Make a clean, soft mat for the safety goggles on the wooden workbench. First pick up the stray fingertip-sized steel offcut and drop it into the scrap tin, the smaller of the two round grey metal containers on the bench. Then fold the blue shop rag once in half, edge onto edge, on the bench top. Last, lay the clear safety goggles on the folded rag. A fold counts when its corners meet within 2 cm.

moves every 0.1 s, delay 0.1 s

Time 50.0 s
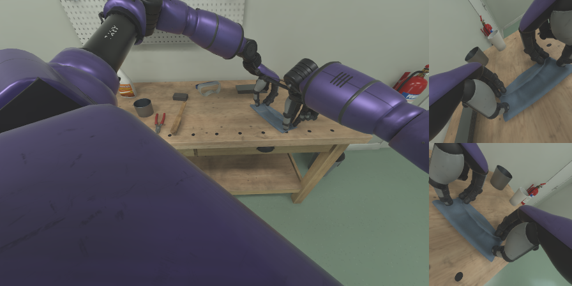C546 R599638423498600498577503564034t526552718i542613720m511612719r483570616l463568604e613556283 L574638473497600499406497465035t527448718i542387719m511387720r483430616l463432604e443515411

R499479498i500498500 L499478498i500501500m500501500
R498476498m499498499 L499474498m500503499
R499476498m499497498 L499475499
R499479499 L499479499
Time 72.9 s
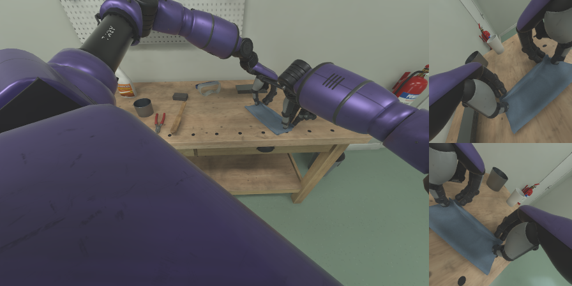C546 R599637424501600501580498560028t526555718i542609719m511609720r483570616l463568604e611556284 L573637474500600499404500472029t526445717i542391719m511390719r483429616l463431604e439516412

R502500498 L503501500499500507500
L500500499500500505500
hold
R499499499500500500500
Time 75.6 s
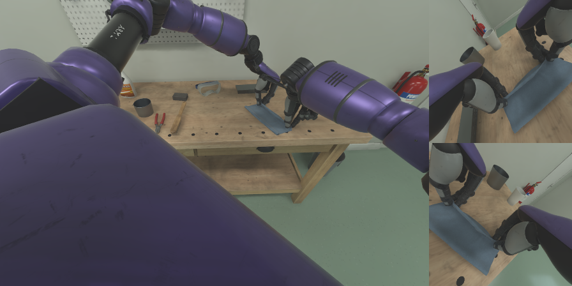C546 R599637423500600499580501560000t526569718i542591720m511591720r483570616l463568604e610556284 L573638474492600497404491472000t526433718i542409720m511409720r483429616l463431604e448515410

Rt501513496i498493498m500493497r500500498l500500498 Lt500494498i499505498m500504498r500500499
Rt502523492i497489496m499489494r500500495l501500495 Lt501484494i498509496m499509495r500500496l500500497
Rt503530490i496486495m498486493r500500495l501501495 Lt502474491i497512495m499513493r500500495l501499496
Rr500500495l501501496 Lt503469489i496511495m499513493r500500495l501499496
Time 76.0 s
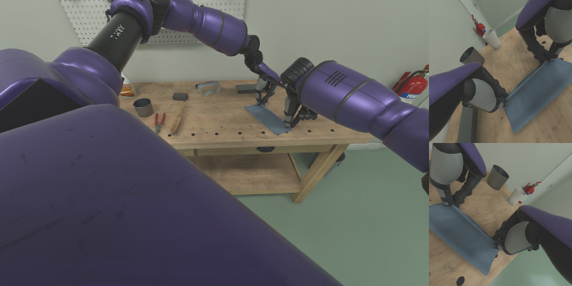C546 R599637423499600499580501560000t526569719i542589720m511590720r483570613l463569602e610556284 L573638474492600497404491472000t526434719i542414719m511412720r483429614l463431603e448515410

Rr500501495l501501496 Lr500500495l501499496
R500499498i496486494r500501495l501501496 Lr500499495l501499496
Rr500501495l501501496 Lt503470490m498512494r500499495l501499496
Rr500501495l500501496 Lr500499495l500499496
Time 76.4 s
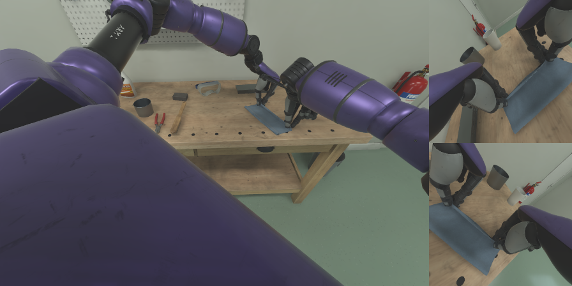C546 R599637423500600499580501560000t527571719i542590720m510590720r483571606l463570596e610556284 L573638474492600497404491472000t526434719i541414719m512413719r483429608l463430597e448515410

Rr499501495l500501496 Lr499499495l500499496
Rr499501496l500501496 Lr499499495l500499496
Rr499502497l500501497 Lr499499496l500499497
Rl500501498 Lr500498497l500499497
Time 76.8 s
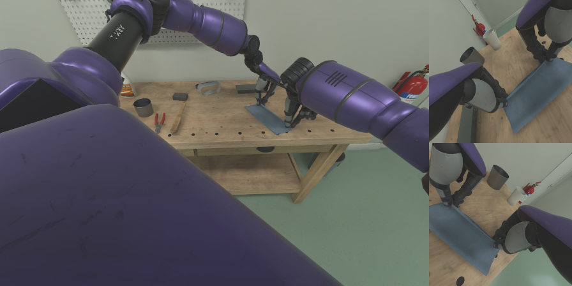C546 R599637423499600499580501560000t527571719i542590720m510590720r483571600l462572591e610556284 L573638474492600497404491472000t526434719i541414719m511413720r482428601l462428591e448515410

Rr500503498l500501499
Lr500497499
Rr499502499 Lr499497499
R498496497 L498495499500500499500r499498499
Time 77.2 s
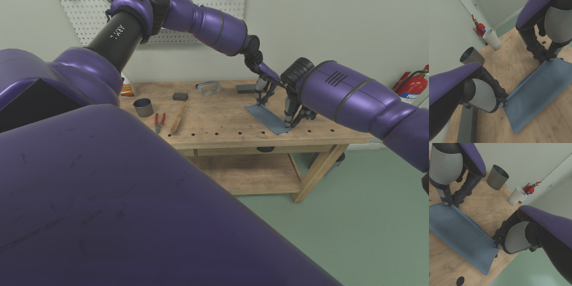C546 R599637423499600499580501560000t527571719i542590720m510590720r483575598l461573589e610556284 L573638474492600497404491472000t526434719i541414719m511413720r483426598l462427589e448515410

R495491496499500501500 L495490497501500498500
R491487495499500502500e488502506 L492485495501500498500
R488485494499500502500e488503505 L489482493501500498500
R486486492499500501500 L487482492500500498500
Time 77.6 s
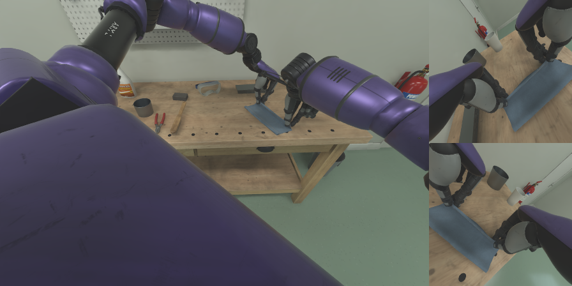C546 R597633422498600499580503559000t527571719i542590720m510590720r482575598l461573589e610555284 L572634473494600498404494472000t526434719i541414719m511413720r482425598l461427589e444512410

R484486491 L483484491
R482487491 L482486491
R483488492 L483487492
R488491494 L488490493
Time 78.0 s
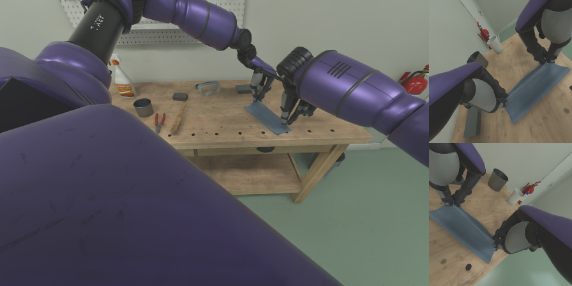C546 R591628419498600499581503559000t527571719i542590720m510590720r482575598l461573589e611553284 L565628470497600499404497472000t526434719i541414719m511413720r482425598l461427589e435507409

hold
R499499498 L498499499
hold
hold
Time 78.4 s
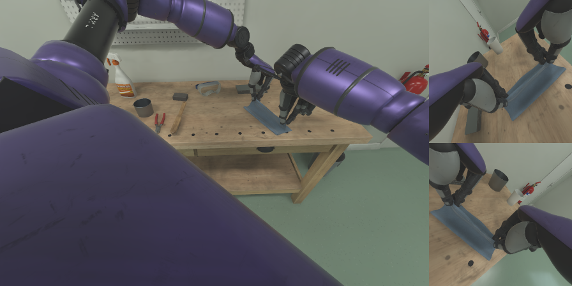C546 R588627418497600498580503559000t527571719i542590720m510590720r482575598l461573589e610552284 L563627469496600498404496472000t526434719i541414719m511413720r482425598l461427589e431506408

hold
hold
L499498499
hold
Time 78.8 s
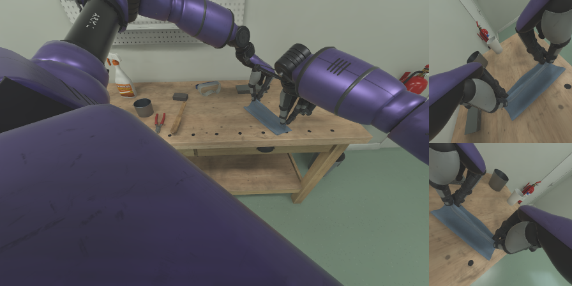C546 R589627418497600498580504559000t527571719i542590720m510590720r482575598l461573589e611552284 L563627469496600498404495472000t526434719i541414719m511413719r482425598l461427589e432506408

hold
hold
hold
hold
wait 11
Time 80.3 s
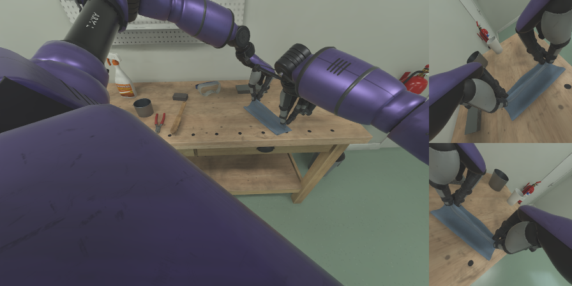C546 R589627418497600498580504559000t527571719i542590720m510590720r482575598l461573589e611552284 L563627469496600498404495472000t526434719i541414719m511413719r482425598l461427589e432506408

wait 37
R491493494 L491492495501500499500
R483486489501500499500 L483485490501500498500
R477480485501500498500 L477479487501500497500
R475480483501500497500 L474479486501500497500
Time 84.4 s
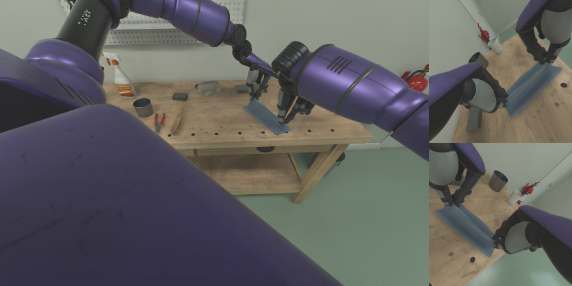C546 R584623416498600500580502559000t527571719i542590720m510590720r482575598l461573589e612551284 L559623466498600499404498472000t526434719i541414719m511413719r482425598l461427589e426503407

R475484484501500497500 L474484486500500498500
R474488484500499497500e492502503 L472489486500500498500
R472493483500499497500 L471493486500501497500
R471499483501500496500 L471497487500501496500
